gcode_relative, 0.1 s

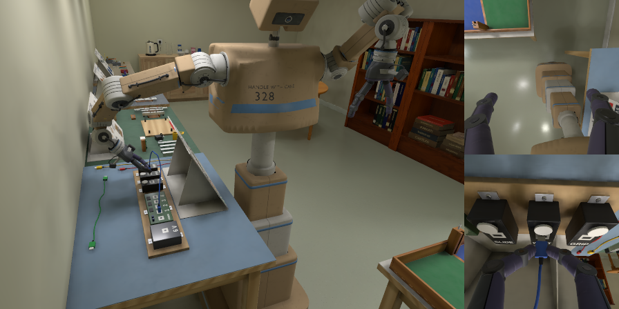R -153 -472 76, -1 70 -72, -100 0 1, 13, tips 0 -16 146, 0 14 146. L 380 152 450, 0 0 -100, 0 -100 0, 126, tips 0 75 146, 0 -74 147. Base. Camera 1049 -574 705, -84 34 -43, 36 93 4

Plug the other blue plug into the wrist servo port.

T1 G91 G1 X-0.6 Y0.0 Z0.0 A0.0 B0.0 C0.0 S0.6
